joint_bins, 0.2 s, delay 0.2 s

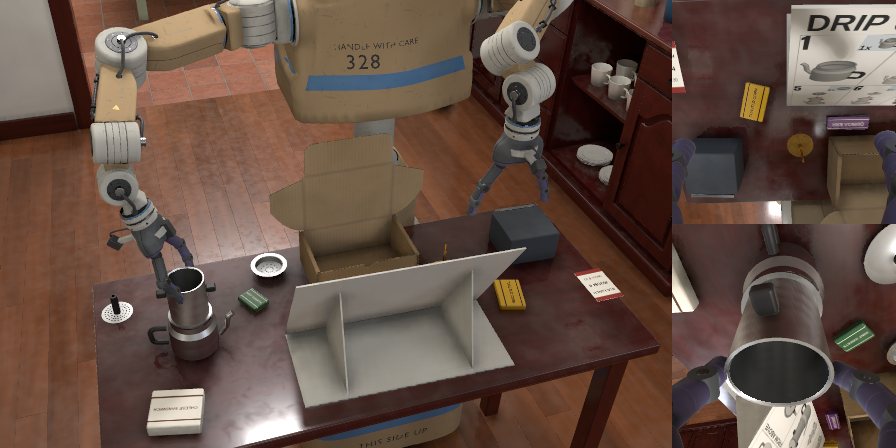R joints 98 70 -118 72 -61 29 -64, 379 -507 172, 13 35 -93, -94 34 0, 68, tips 0 -46 146, 0 39 147. L joints 114 -9 -127 54 -71 42 -118, 480 97 299, 0 0 -100, 0 -100 0, 126, tips 0 75 146, 0 -74 147. Torso joints 556. Base. Camera 1451 -526 1091, -76 23 -61, 28 96 0

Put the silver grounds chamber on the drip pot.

126 128 128 128 129 128 128 126 128 117 129 128 144 130 128 128 128 128 128 128 128 255 128 128 128 128 128 128 128 128 128 128
